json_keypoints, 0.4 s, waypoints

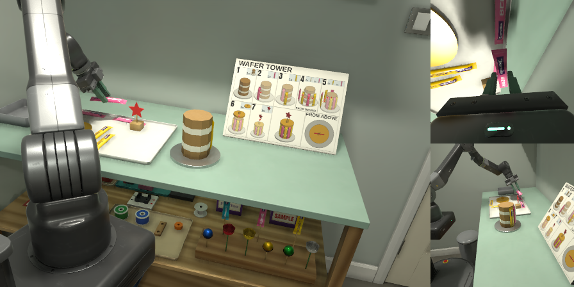R 628 401 104, 47 -26 -84, 86 35 37, 23. Base. Camera -304 -429 561, 82 33 -46, 41 -91 9
{"arm": {"points": [571.4, 433.0, 205.1, 608.9, 393.7, 95.9, 646.3, 409.0, 111.8]}, "base": [0.0, 0.0, 0.000]}

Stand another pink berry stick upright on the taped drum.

{"arm": {"points": [580.1, 244.3, 262.9, 643.3, 249.4, 159.2, 671.1, 259.1, 183.8]}}
